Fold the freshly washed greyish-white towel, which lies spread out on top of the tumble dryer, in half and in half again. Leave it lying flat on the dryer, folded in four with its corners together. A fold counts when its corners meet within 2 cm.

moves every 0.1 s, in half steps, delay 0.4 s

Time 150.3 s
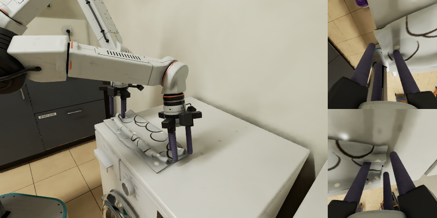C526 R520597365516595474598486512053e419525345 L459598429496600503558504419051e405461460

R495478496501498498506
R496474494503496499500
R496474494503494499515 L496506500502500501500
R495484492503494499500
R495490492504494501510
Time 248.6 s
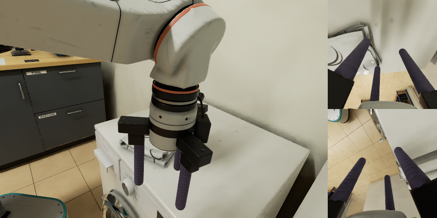C526 R507569311499600500551500586079e412492284 L522585367512599491582485445080e430498421

R497498501500500500506 L506506513
L501506509500498500500
R496496500500500500505 L496506505500498500500
L495508502
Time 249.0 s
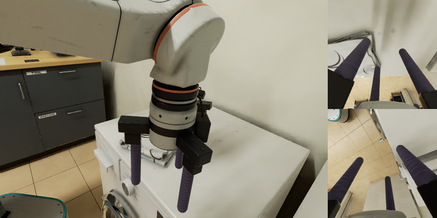C526 R507569311499600500551501586090e413492285 L525586371513599493586485451080e431500421

R497498501500500500504 L497508501
L496510500
R497498501500500500505 L496510500
L497512503
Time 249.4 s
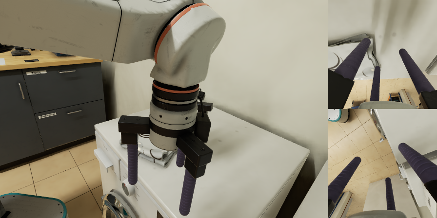C526 R507569311499600500551501586101e412492285 L526588372513599493587485453080e431502422

R496498500500500500503 L497510501
L496510500
L495510502
L497508503
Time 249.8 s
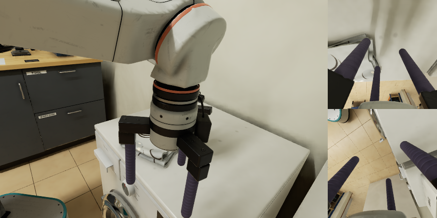C526 R507569311499600500551501586110e413492285 L526591372513599493587485453080e432503421

L497504503
L496502500
hold
hold
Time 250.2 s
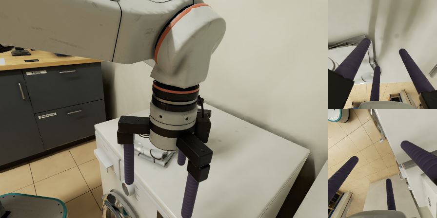C526 R507569311499600500551501586113e413492285 L526594372513599493587485453080e432505421

hold
L497498503
hold
R497498503
R498498506 L494496504
hold
L497498503
hold
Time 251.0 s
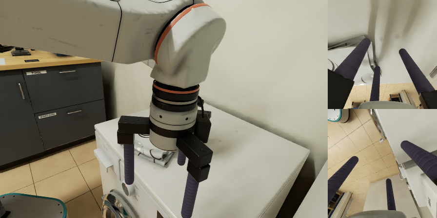C526 R507569311499600500551501586113e413492285 L526594372513599493587485453080e432505421

hold
L497498503
L498498506
L500498506
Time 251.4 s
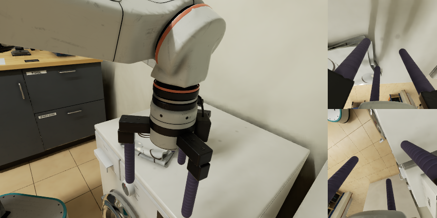C526 R507569312499600500551501586113e413492285 L525594373513599493587485453080e432505422

L502498507
L502498507
L501498509
hold
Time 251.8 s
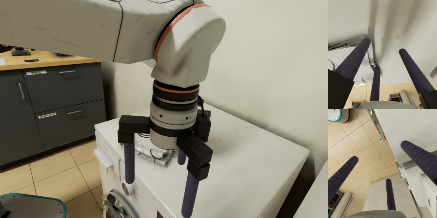C526 R507569312499600500551501586113e413492285 L526594373513599493587485453080e432505422

L498498506
hold
hold
hold
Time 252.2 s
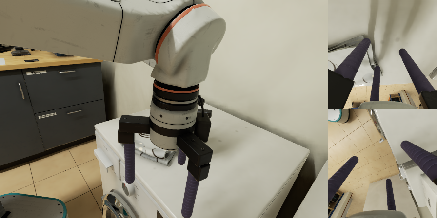C526 R507569312499600500551501586113e413492285 L527594374513599493587485453080e432506422

L497484501
L497470503498500499505
R496496500 L493462506
L489460511500500500504
L483458522e492470510
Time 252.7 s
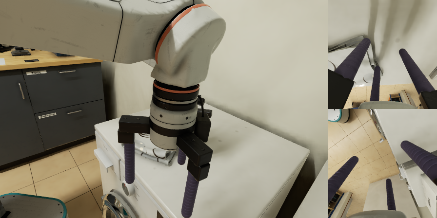C526 R507569312499600500551501586113e413492285 L527594375513599493587485453080e432505422

L477460534
R497498501 L473462543
L471468549
L469476550500502500500
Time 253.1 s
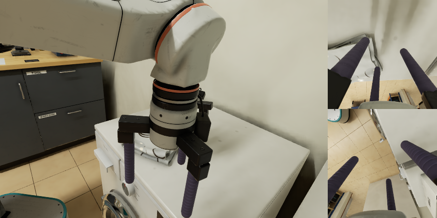C526 R507569312499600500551501586113e413492285 L526586376514599492587484453085e431498426

L465482547500506500503
L464482546502506501500
L461482547502504501500
L457486548499504502500
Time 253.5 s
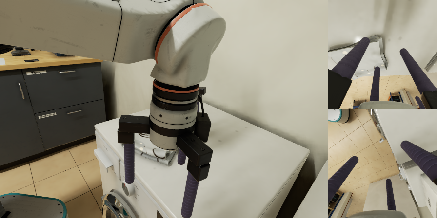C526 R507569312499600500551501586113e413493285 L521579386514599492587484452084e427486437

L455488547499506502500
L455488547500506500500e477476538
L455490545502504501505
L455492541501504503500
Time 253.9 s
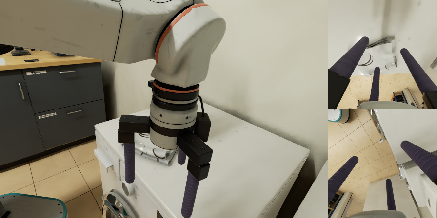C526 R507569312499600500551501586113e413493285 L513575396514599492584484449087e421478449

L455494541499504502500
L457496540500504500500
L461496537502504501500
L465496530
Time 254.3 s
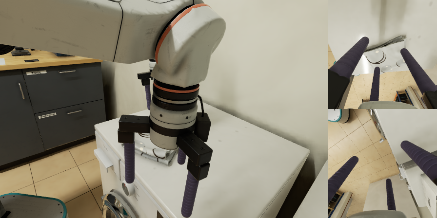C526 R507569312499600500551501586113e413493285 L503573406514599492582484446087e414472460

L471498521499502502500
L482498513499502502503
hold
hold
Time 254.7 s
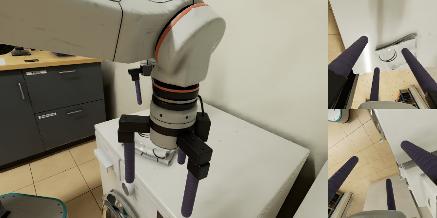C526 R507569312499600500551501586113e413493285 L494573415513599491581484443092e408469468

L496500499500500500495
L496498499
hold
hold
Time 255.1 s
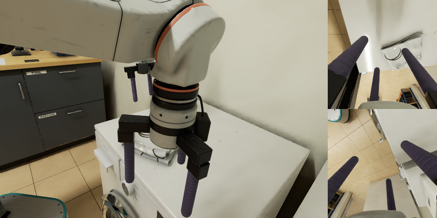C526 R507569312499600500551501586113e413493285 L492573417513599491580484442095e407469471

hold
hold
hold
L499498497
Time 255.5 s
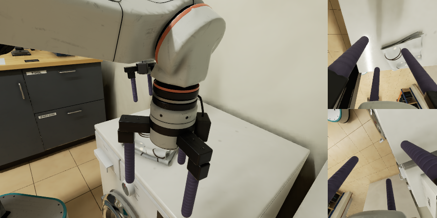C526 R507569312499600500551501586113e413493285 L492573417513599491580484442090e407469471

hold
L499498497
hold
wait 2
L498498493501494498503
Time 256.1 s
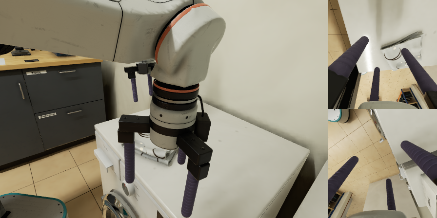C526 R507569312499600500551501586113e413493285 L492573416512599491580484442090e407469470

L503498486499490497493
L505498481497488497500e510498478
L506498479497484497487
L506498477497482497500
L508500473497482497494
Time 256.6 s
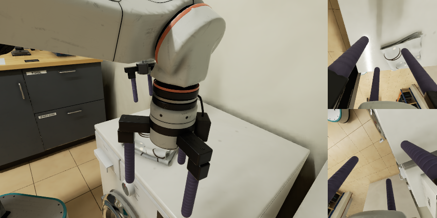C526 R507569312499600500551501586113e413493285 L492573415513599491582484445090e407469469

L509502471497480497500
L509502469495480496494
L511500466495478496500
L511500464496476494494
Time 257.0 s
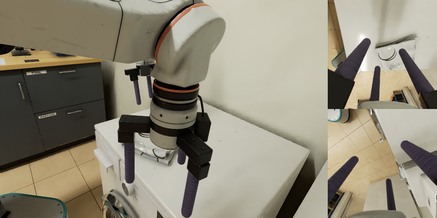C526 R507569312499600500551501586113e413493285 L494573410517598491588481456074e409467464

L512502462496476494500
L512504462495476496493
L514504463493476495500
L515506461494474493494e513502449
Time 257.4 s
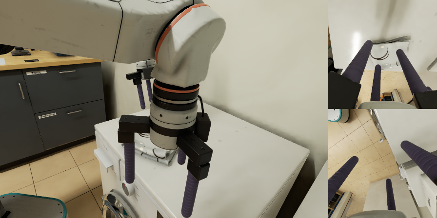C526 R507569312499600500551501586113e413493285 L497574403521597491593478472062e411466458

L513506458496474494500
L512506457496476494495
L513508458496476494500
L515508459496476494496
